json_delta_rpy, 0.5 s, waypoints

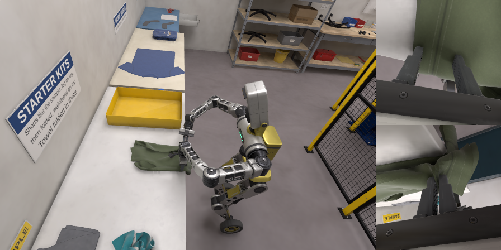R 447 -117 852, 16 73 -67, -98 21 0, 5. L 465 38 818, 0 0 -100, 2 -100 0, 46. Base. Camera 584 882 2010, -10 -72 -68, -99 4 11

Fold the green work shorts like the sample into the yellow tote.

{"right": {"position": {"x": 0.0, "y": -0.1, "z": 0.0}, "grip": 0.06}, "left": {"position": {"x": 0.0, "y": 0.2, "z": -4.0}, "grip": 0.36}, "base": {"forward": 0.1, "left": 0.0, "turn_left": 0.0}}
